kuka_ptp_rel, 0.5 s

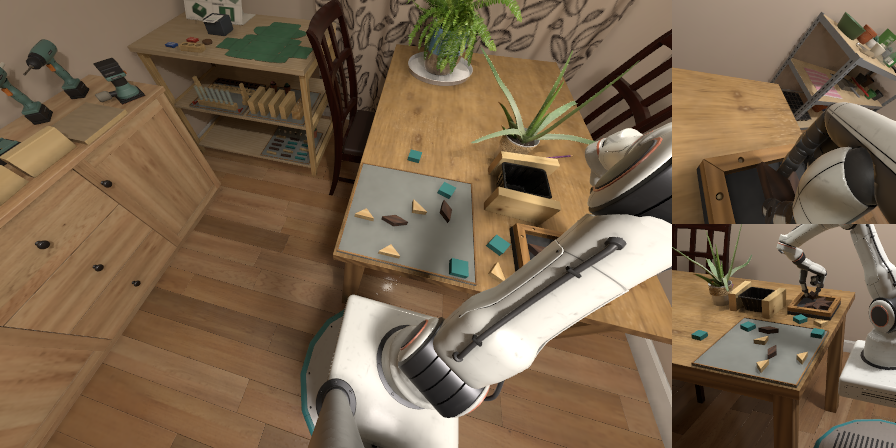R joints 32 28 92 -65 88 93, 463 -420 68, -2 -1 -100, -71 -71 2, 14, tips 23 42 176, 22 90 178, 10 64 89, -15 61 79, -31 60 72. Torso joints 377. Base. Camera 7 173 669, 50 14 -85, 27 -96 0

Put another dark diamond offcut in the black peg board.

PTP_REL {A1 0.09, A2 1.22, A3 1.12, A4 0.20, A5 -2.13, A6 2.28}
GRIP(0.2)
